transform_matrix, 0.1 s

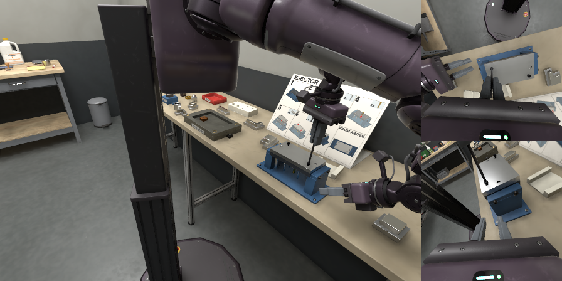R 407 -165 68, -40 72 -57, 92 28 -28, 26. L 389 -79 192, 0 -1 -100, -15 99 -1, 5. Base. Camera -7 -592 510, 13 86 -49, 99 -15 1
right matrix: 0.043 0.917 -0.396 0.407 0.634 0.281 0.721 -0.165 0.773 -0.282 -0.569 0.068; gripper: 0.026
left matrix: -0.988 -0.153 0.002 0.389 -0.153 0.988 -0.006 -0.079 -0.001 -0.006 -1.000 0.192; gripper: 0.005
base: 0.000 0.000 0.000

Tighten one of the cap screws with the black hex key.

right matrix: 0.043 0.917 -0.395 0.407 0.633 0.281 0.721 -0.166 0.773 -0.281 -0.569 0.068
left matrix: -0.996 0.090 0.004 0.389 0.090 0.996 0.002 -0.080 -0.004 0.002 -1.000 0.190; gripper: 0.004
